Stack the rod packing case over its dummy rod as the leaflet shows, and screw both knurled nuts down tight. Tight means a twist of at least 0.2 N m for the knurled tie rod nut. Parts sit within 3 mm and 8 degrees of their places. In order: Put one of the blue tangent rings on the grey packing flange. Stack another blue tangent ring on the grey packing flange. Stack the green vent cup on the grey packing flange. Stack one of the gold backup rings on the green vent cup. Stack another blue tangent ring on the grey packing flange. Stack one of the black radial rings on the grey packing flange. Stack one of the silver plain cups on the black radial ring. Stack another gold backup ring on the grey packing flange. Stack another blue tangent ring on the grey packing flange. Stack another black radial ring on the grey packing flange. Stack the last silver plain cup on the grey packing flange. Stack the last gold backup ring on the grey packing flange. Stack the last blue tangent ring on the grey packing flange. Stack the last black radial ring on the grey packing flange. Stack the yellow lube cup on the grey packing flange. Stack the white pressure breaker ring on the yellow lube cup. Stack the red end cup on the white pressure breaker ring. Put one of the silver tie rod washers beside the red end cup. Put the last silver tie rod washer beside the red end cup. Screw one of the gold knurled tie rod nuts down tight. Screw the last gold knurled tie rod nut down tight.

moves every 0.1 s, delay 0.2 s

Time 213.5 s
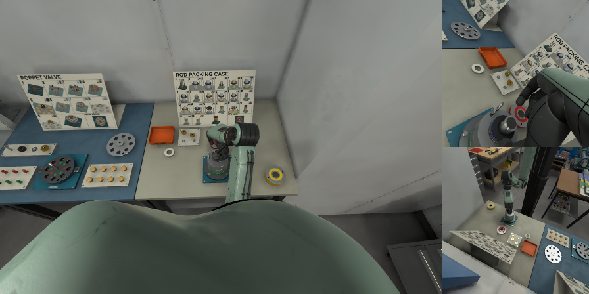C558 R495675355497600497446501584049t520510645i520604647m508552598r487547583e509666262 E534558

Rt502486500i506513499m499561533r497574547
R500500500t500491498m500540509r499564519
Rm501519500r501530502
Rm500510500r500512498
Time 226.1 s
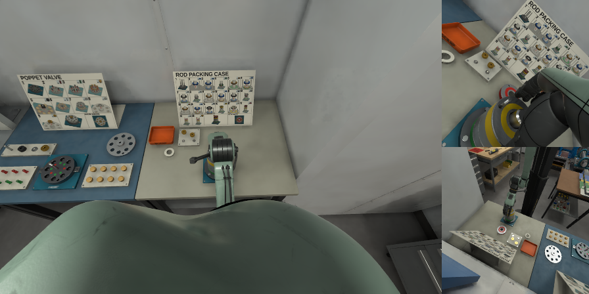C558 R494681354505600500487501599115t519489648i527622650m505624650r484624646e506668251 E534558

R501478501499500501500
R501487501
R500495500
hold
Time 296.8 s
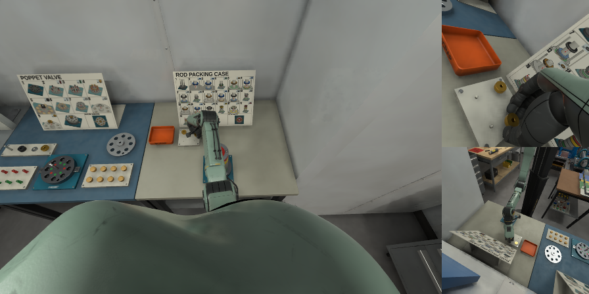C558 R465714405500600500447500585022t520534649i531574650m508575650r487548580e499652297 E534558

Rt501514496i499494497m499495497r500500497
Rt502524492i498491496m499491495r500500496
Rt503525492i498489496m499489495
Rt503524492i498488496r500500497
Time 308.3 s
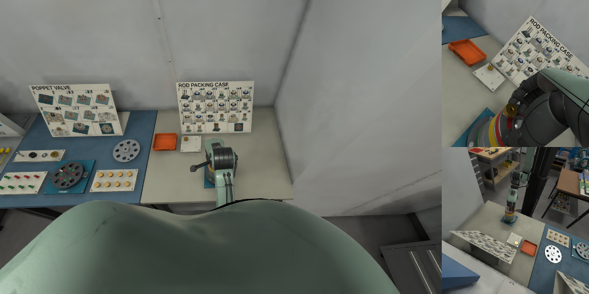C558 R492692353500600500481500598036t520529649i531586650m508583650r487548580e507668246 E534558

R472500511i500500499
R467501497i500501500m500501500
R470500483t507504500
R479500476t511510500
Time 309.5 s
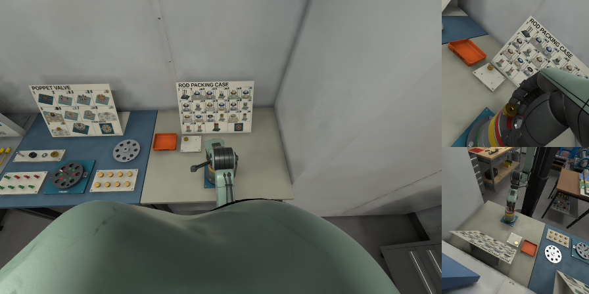C558 R493692353500600500481500598037t520529649i531586650m508583650r487548580e507668245 E534558

Ri500501500
hold
R498499502
R490500510
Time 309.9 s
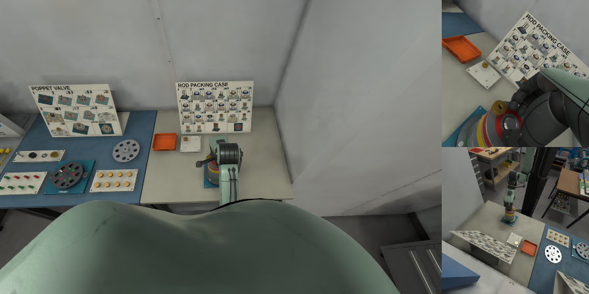C558 R495692355500600500481500598036t519528649i530583650m508583650r487548580e507668247 E534558

R480500516
R471500510
R467500497
R471499483t508505500
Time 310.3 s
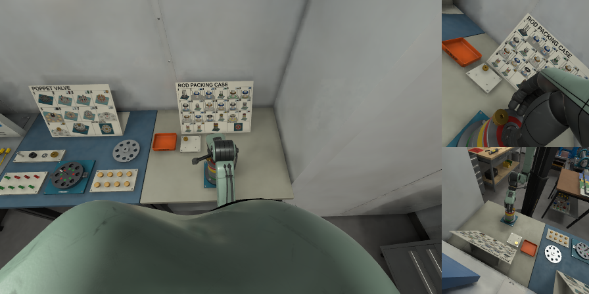C558 R488692359500600500481500598038t517527649i530584650m508583650r487548580e506668252 E534558

R479499475t511511499
R498500477t503505499
R517500485t500501500
R530500495
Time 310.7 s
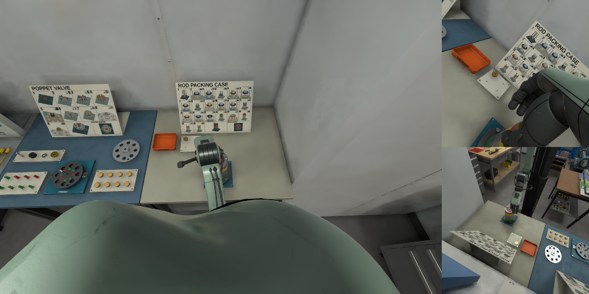C558 R479691352501600500481500598036t521529648i530584650m508583650r487548580e507668244 E534558

R536502504
R532502512t499499500m498489498
R522502518i499493499m499493498
R502500520i499493499m500499500
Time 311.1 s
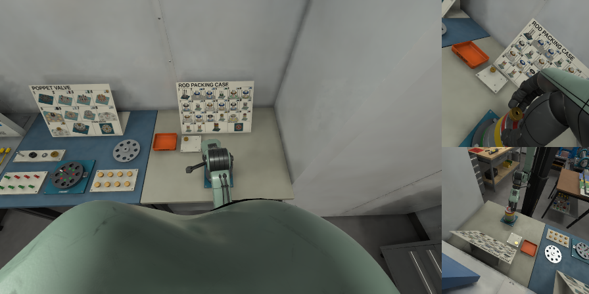C558 R488691351500600501480499598041t520529649i532590651m509588651r487548580e507668242 E534558

R483499519i500498500
R471500510i500501500
R468500497m500501500
R472499483t507506500i500501500
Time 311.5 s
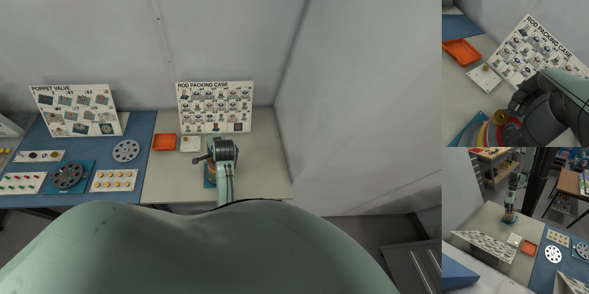C558 R489691359500600500481500598035t520528649i531582650m508583650r487548580e506668251 E534558

R481498476t510511500
R499500478t503505500
R517501485t500501500
R530501495t499499500
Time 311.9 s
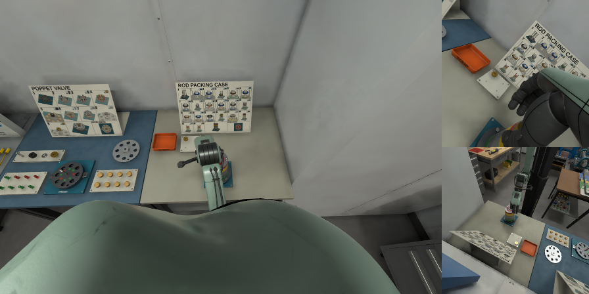C558 R479691353501600500481500598036t520528649i531584650m508584650r487548580e506668247 E534558

R537502504m499495499
R532502512m499489498
R522501517i498492499
R501499520i499494500m500499500
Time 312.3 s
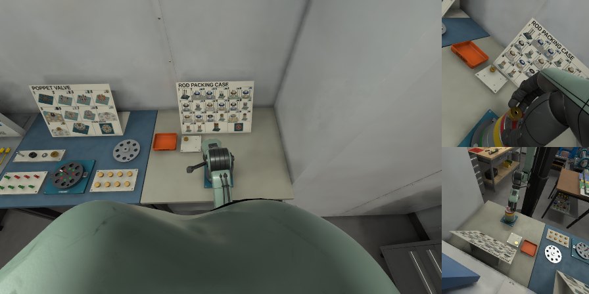C558 R491691351500600501481499598040t520529649i532591651m508585650r487548580e507668244 E534558

R482499519i500499500m500501500
R470499510
R467500497
R471500484
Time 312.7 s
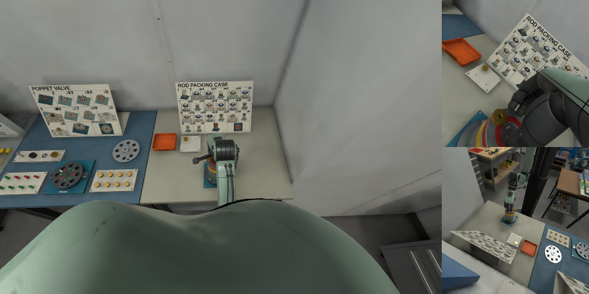C558 R490691359500600500481500598035t520529649i531583650m508583650r487548580e506668251 E534558

R480500477t510511500
R499501478
R516501485t500501500
R529501495
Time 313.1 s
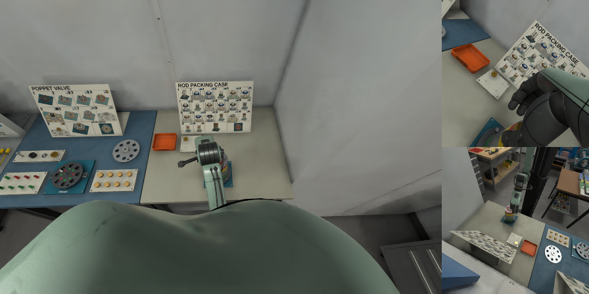C558 R479691353501600500481500598036t520528649i531583650m508584650r487548580e506668247 E534558

R535501503
R530502510t499499500m499490498
R521502516i498493499
R502500520i499494499m500499500
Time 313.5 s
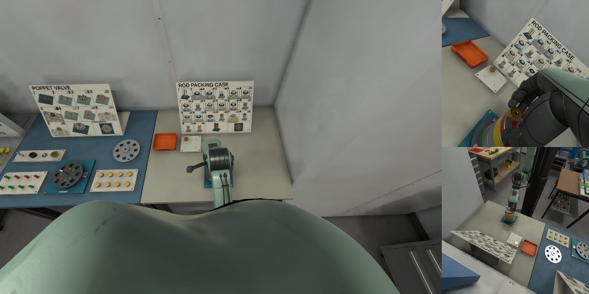C558 R490691351500600501481499598040t520529649i532590651m508585650r487548580e507668244 E534558

R483499520i500499500m500501500
R471499510
R467499497
R471499483t507504500
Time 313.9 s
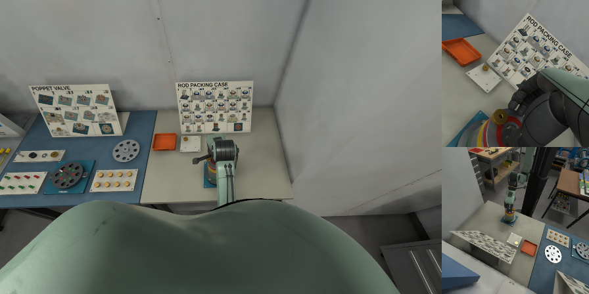C558 R488692359500600500481500598037t517527649i531583650m508583650r487548580e506668252 E534558

R480499476t511511499
R499500478t504505499
R516500485t500501500
R528500495
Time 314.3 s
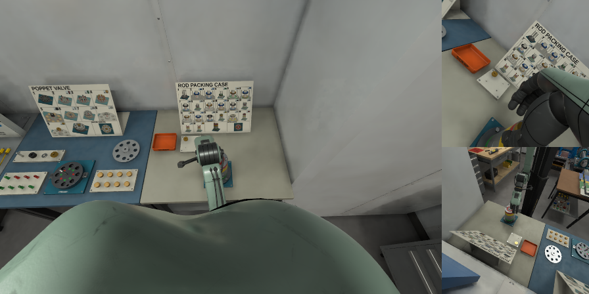C558 R479691352501600500481500598036t520529648i531583650m508584650r487548580e507668245 E534558

R535501504
R532501512m498489498
R523501518m499492498
R503500520i498494499m500499500
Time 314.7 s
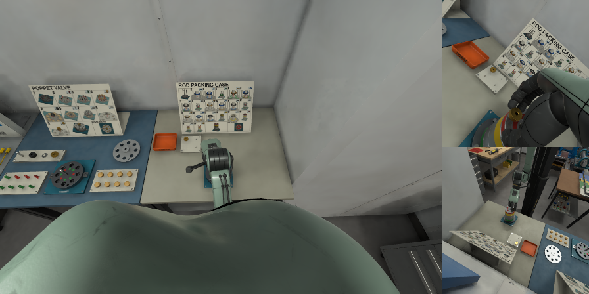C558 R490691351500600501480499598040t520529649i533590651m508586650r487548580e507668244 E534558

R483500519i499499500
R470500510
R468500498m500501500
R477500486t508504500
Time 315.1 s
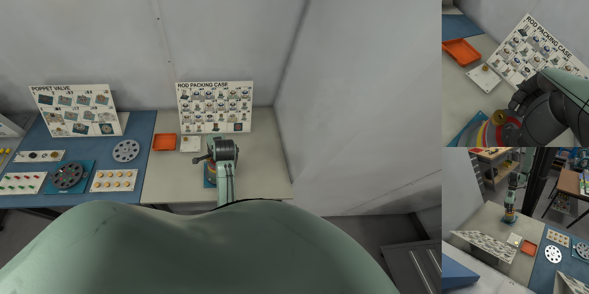C558 R488691359500600500481500598037t517527649i530583650m508583650r487548580e506668252 E534558

R489500482t514510500
R505501489t506507499
R516502498t501502500
R515501502t498499500
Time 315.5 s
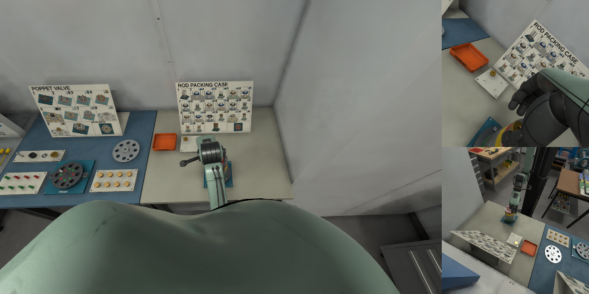C558 R481691355501600500481500598037t520528649i530583650m508584650r487548580e506668248 E534558

hold
hold
hold
hold
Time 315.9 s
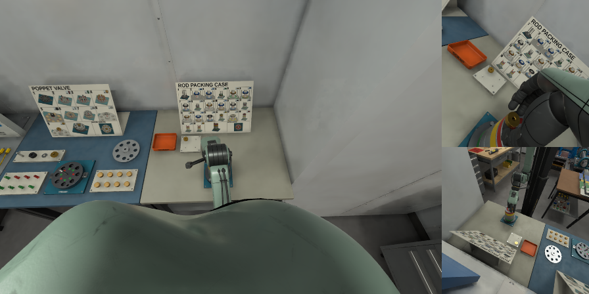C558 R486692354500600500481500598036t520529648i530583650m508584650r487548580e506668246 E534558

hold
R501499500500486500500
R501499500500472500500
R501499501500468500500
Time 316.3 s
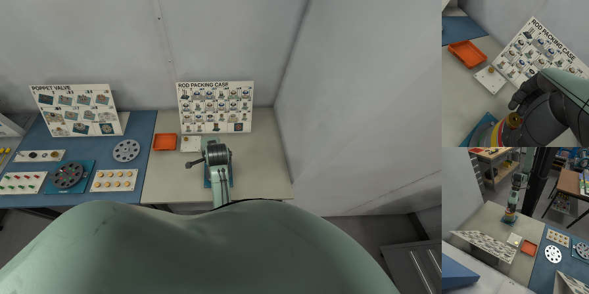C558 R486692354500600500478500598036t520528648i530583650m508584650r487548580e507668247 E534558

R500499501500469500500t500501500i500498500m500499500
R500499501500479500500t500504500i500495500m500495500
hold
Rt500504500i500495500m500495500
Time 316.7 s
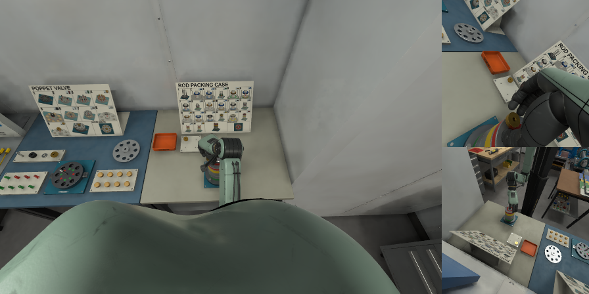C558 R486691354501600501437500578035t520529648i530582650m508583650r487548580e507667254 E534558

R500500499t500504500i500495500m500495500
Ri500495500m500495500
Rt500504500i500494500m500495500
Rt499500500i500499500m500501500
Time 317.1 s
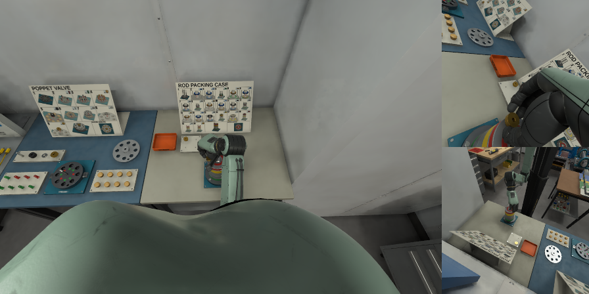C558 R486691354500600501435500576023t520534648i530576650m508576650r487548580e507667255 E534558

Rt500509498i500495498m500496498r500500499
Rt502521493i499490496m499491495r500500496
R500500500500501500500t502524492i498488496m499488495
R500500500499513500500t502520493i498489496m499490496r500500496
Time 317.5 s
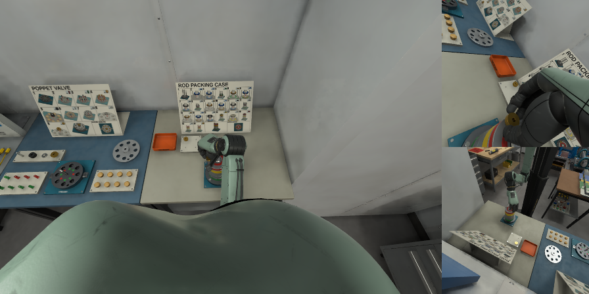C558 R486692354500600500435500576019t520536648i531574650m508575649r487548578e507667255 E534558

R500500500500527500500t502521493i498488496m500490496r500500497
R500500500501533500500m500490496r500500497
R500499500501533500500t505522493r500501497
R500500500500533500500t506523493m500488496r500501497
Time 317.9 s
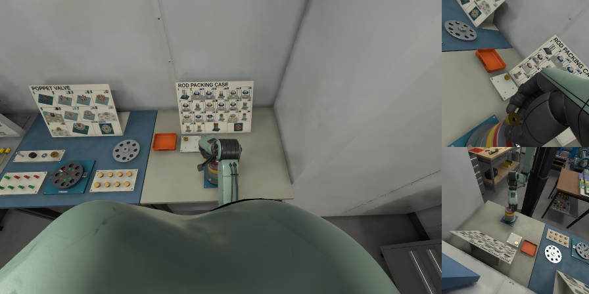C558 R486692354500600500458500591017t517537648i531573649m508574649r487548574e507668251 E534558

R500500501500533500500t507525492i497488496m500487495r500501497
R500500500500532500500t508526491i497488496m499486495r500501497
R500500500500532500500m499486494r500501497
R501500500500531499500t509526491r500501498
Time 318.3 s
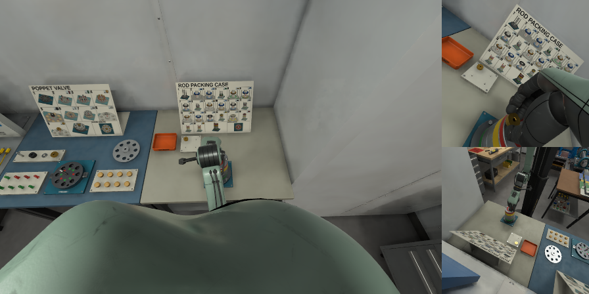C558 R486692354500600500506500600017t516537648i531572649m509574649r487550570e506668246 E534558

R501500500500529499500t510529489i497486495m499485493r500502499
R501500500500528500500
R501499500499526500500
R501499500499523500500t512529490
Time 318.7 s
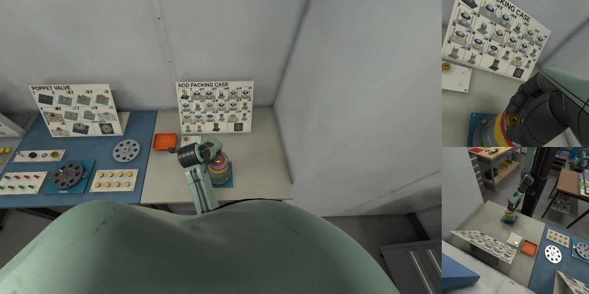C558 R486692354500600501554499584016t515538647i531572649m508574649r487552568e503667252 E534558

R501499500499520500500
R501499500499519500500
R501500500500518500500t514529489
R501500500500514500500
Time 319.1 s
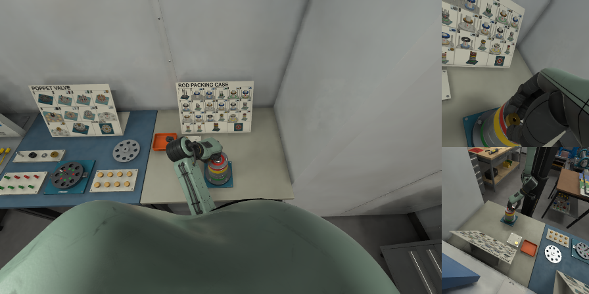C558 R486692354500600500575500566016t515538648i532572649m508574649r487552568e500667258 E534558

R501499499499508500500
Rt503527490m500483493
Rt496521492
R502499495t490516493m500486494
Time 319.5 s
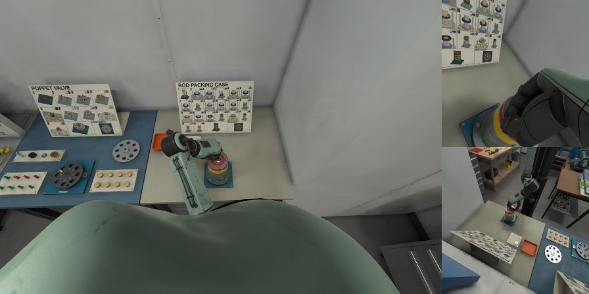C558 R486691354500600501585500552007t532546646i530568649m507575649r487552568e497665262 E534558

Rt491510496i499493497m499488495r500499500
Rt489499500i499501499m499495497r500498504
Rt487483505i501511501m500506500r500499506
Rt489475506i501514502m501510501r500498510
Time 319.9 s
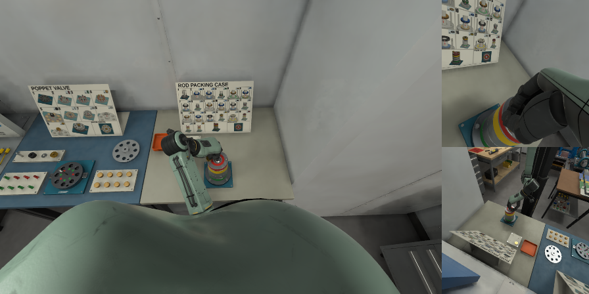C558 R486691355500600501586500552000t534553643i530568648m508573649r487551569e497665263 E534558

Rt488472506i501514502m501511501r500498508
Rt486476504m500506501
R500501499t491491500i500503500m500502500
Rt497501500r500500501
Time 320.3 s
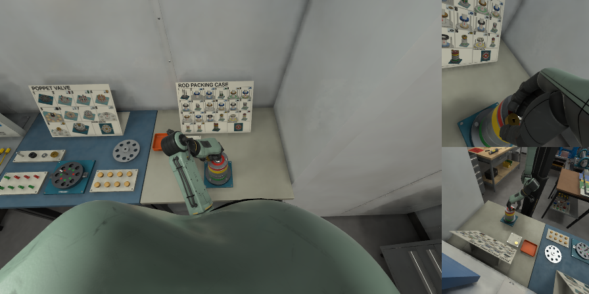C558 R486691354500600500586500552038t522526649i531583650m508584650r487548579e497666263 E534558

R499501501500492500500t500505500
R500500500500476500500t502504500
R501499498500463500500
R501499498500460500500t501501500
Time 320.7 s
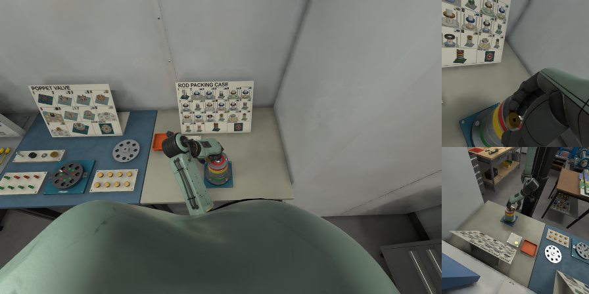C558 R486692354500600499576500566037t519527649i531584650m508584650r487548580e500666259 E534558

R501500499501462500500
R500500501501465501500
R500500501501466501500
R500500500501468501500t500502500i500499500m500498500
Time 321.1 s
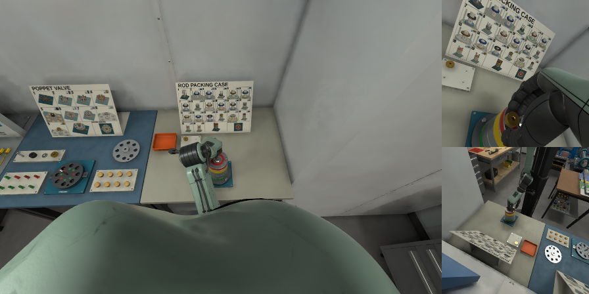C558 R486692354501600499534501594037t519528649i531584650m508584650r487548580e504668251 E534558

R501499500501480501500t500506500i500496500m500495500
Rm500495500
Rt500506500i500495500m500495500
R499500500500500500500t500505500i500495500m500495500
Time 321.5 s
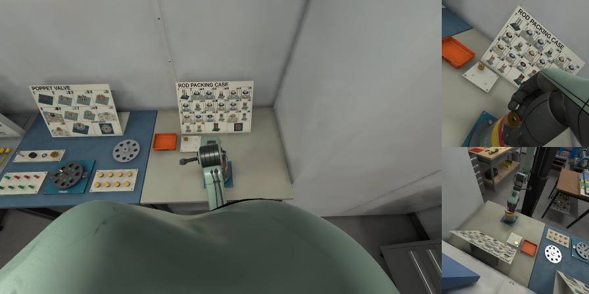C558 R486691354500600500497500600028t520533649i531580650m508580650r487548580e506668247 E534558

Rt500505500i500495500m500495500
Rt500500499i500495500m500495500
Ri500498500m500499500
Rt501513497i499496499m499495498r500500499
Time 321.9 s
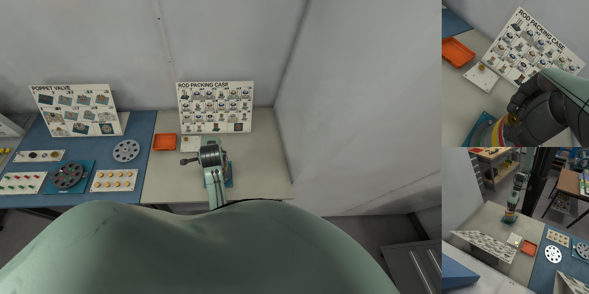C558 R486691354500600500497500600021t519535649i531576650m508575651r487548580e506668246 E534558

Rt502525493i498491497m499490495r500500496
R500500500500501500500t504534488i498486495m499485493
R500500500500511500500r500500496
R501500501500521500500t504532488i498485495r500500497
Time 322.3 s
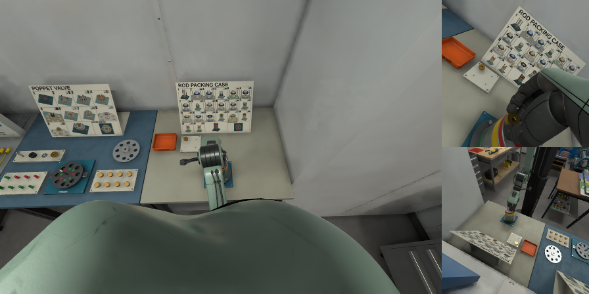C558 R486691354500600500498500600018t519538649i531574650m508574650r487549576e506668246 E534558

R501500501500524500500m499485493r500500497
R501500501500524499500r500500497
R501500500500522499500t508531488r500501497
R502500500500520500500
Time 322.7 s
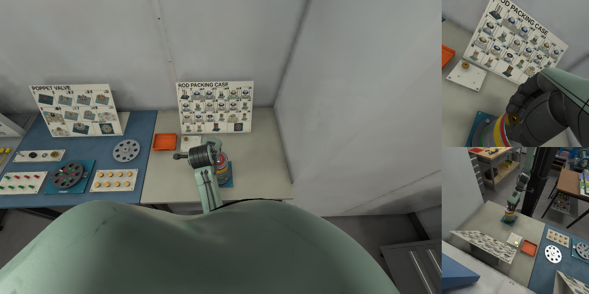C558 R486692354500600500526500597016t515539648i532573650m507574650r487549573e506668247 E534558

R503500500500518500500t513531488m500484493r500501497
R502500500499517500500
R501500500499516500500
R501500500499515499500t514531488i496485494m500486494r500501498
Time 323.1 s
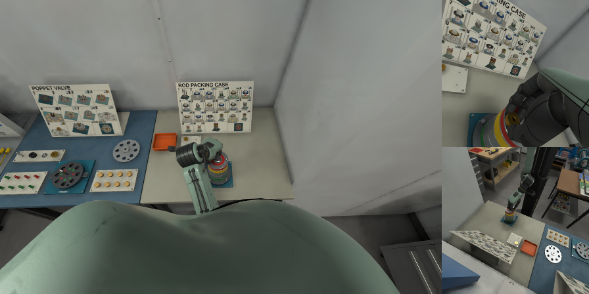C558 R486692354500600500555500583015t513540648i533573650m507573649r487550569e503667253 E534558

R501500501500514499500
R500500501500514500500t515531489i495484494m499488495r500502499
R500500501499513500500
R499500501499512500500t517530488i496483493m499490495
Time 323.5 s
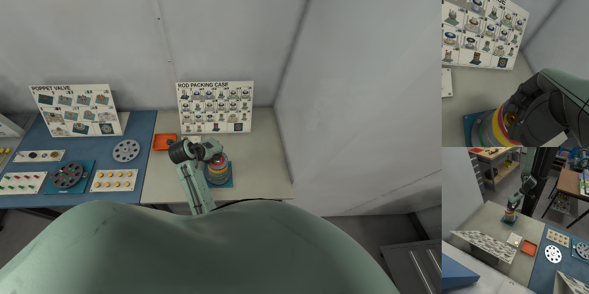C558 R486692354500600501572499570013t513540648i532574650m508570648r487551567e501667257 E534558

R499500502500507500500t517530488i496481493m500495497
hold
hold
Rt510517495i498488496m500498499
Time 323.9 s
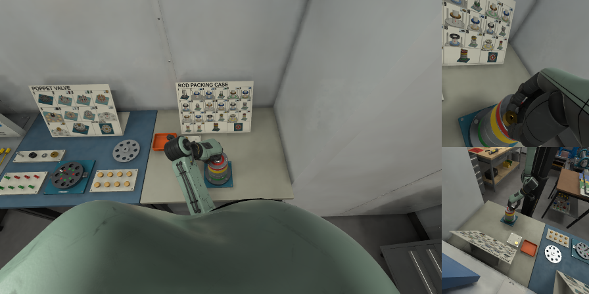C558 R487692353500600500579500561011t513541647i531576650m507566647r487552567e499666259 E534558

Rt500501500i501498500m500499500
Rt499499500i501500500m500501501
R498500503m500501500
Rt501500500i500501500m500502500
Rt501500500m500503500
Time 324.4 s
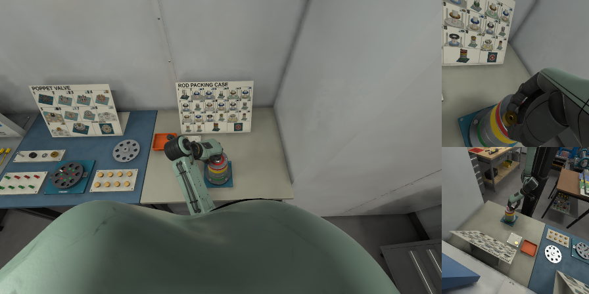C558 R487692353501600500579500561013t512539648i531577650m507566647r487552567e499666260 E534558

Rt502496500i500504500m500506501
Rt505490500i500508499m500514502r500498505
Rt508488500m501517502r500497508
Rt506492501i500504500m501514502r500497508
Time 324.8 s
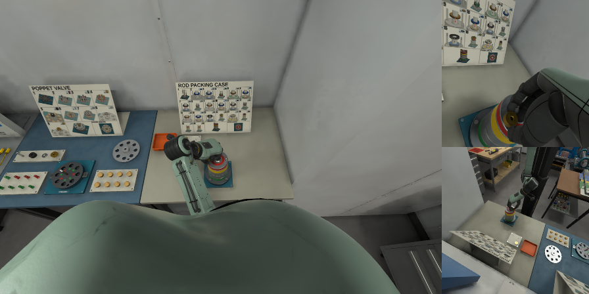C558 R486692354500600500579500561024t514535648i531581650m507574648r487551568e499666260 E534558

Rt503498500i499500500m501504501r500499506
Rt500501500i499498500r500500504
R500500500500492500500r500500503
R499500501500476500500i500499500m500499500
